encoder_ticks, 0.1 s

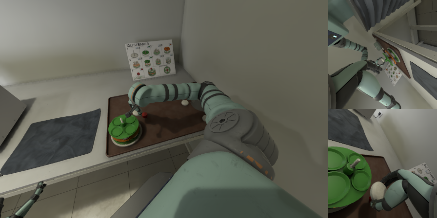R joints 43 59 -43 128 75 -113 101, 428 -221 1118, -1 -10 -99, 100 -4 0, 44, tips 13 12 104, 18 68 105, 3 68 105. L joints -8 74 -16 127 -37 26 0, 369 224 1140, 90 -38 -21, 39 92 0, 81, tips 13 10 103, 18 -89 104, 3 -90 105. Torso joints 418. Base. Head -44 47. Camera 52 -55 1551, 49 -47 -73, -69 -72 0
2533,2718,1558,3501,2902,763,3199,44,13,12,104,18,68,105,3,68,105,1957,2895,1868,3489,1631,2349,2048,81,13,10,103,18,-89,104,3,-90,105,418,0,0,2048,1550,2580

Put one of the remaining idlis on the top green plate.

2578,2656,1533,3471,2900,762,3160,29,14,23,103,18,60,104,3,64,104,1956,2895,1868,3489,1631,2349,2048,81,13,10,103,18,-89,104,3,-89,105,418,0,0,2048,1551,2580
